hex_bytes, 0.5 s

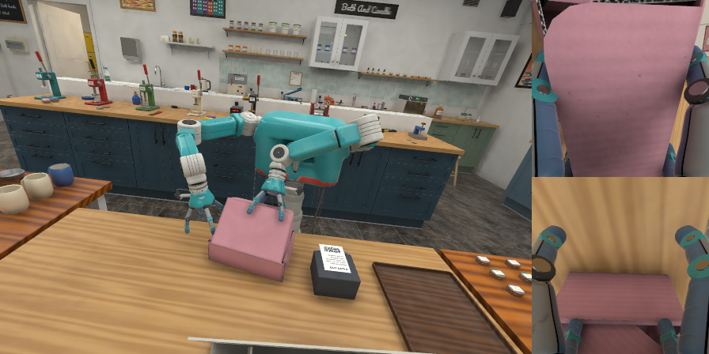R -158 508 693, 22 97 -6, 85 -15 51, 126, tips 0 -69 124, 70 0 123, 0 70 123, -70 0 123. L 48 447 677, -16 81 -56, 52 -41 -75, 126, tips 0 73 123, 73 0 123, 0 -72 123, -73 0 123. Base. Camera 1387, 4 41 91, 100 -9 0

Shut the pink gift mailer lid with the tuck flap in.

8008008008008008000458008008008008008008008008008008008128247D665494091C80E0008008008008008008008007E47F6800800800800800800
